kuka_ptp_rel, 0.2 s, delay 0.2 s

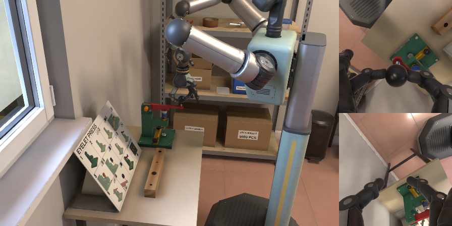R joints 129 23 -123 94 -72 34 -8, 558 -151 312, 0 0 -100, -96 28 0, 39, tips 0 -29 145, 23 102 129, 0 27 147, -23 102 129. L joints 122 28 -115 125 -66 18 58, 422 110 225, 0 -1 -100, 59 81 -1, 28, tips 0 25 129, 23 -78 145, 0 -21 130, -23 -78 145. Torso joints 704. Base. Camera -59 1522 944, 32 -83 -47, -93 -37 1

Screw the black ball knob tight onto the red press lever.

R: GRIP(38.6)
L: PTP_REL {A1 -0.50, A2 0.03, A3 -0.30, A4 0.04, A5 0.17, A6 -0.68, A7 -0.08}
L: GRIP(13.4)
L: SET_middle({middle_x 0.0, middle_y -0.1, middle_z 1.4})
L: SET_ring({ring_x 0.0, ring_y 0.8, ring_z 0.9})
